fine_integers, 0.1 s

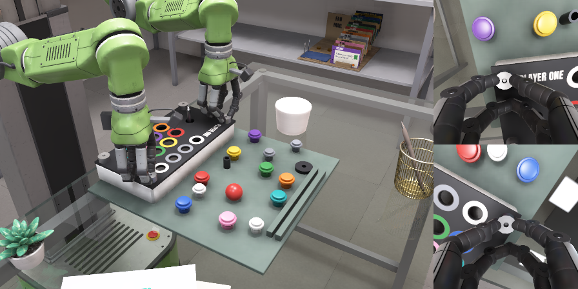R 431 -154 68, 0 0 -100, 50 -87 0, 10, tips 19 -12 145, 18 14 146, -18 5 146, -18 0 141. L 434 124 67, 0 0 -100, -15 -99 0, 10, tips 19 11 146, 18 -15 146, -18 3 141, -18 9 146. Base. Camera 912 -600 551, -47 69 -55, 84 55 -2
43096,-15400,6764,-30297,-8129,5,977,1882,-1186,14519,1842,1391,14585,-1842,482,14616,-1842,-45,14107,43391,12351,6731,31307,-2415,-66,973,1881,1066,14557,1842,-1507,14607,-1842,329,14077,-1842,861,14591,0,0,0

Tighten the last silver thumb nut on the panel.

43008,-14718,6513,-31280,-2335,5,0,1872,1250,13202,1842,-2321,12281,-1842,-3309,11832,-1842,2797,12328,43699,13070,6582,30349,-8081,-83,0,1859,-1445,13124,1842,2293,12302,-1842,3022,12197,-1842,-2946,12004,17,-6,-2
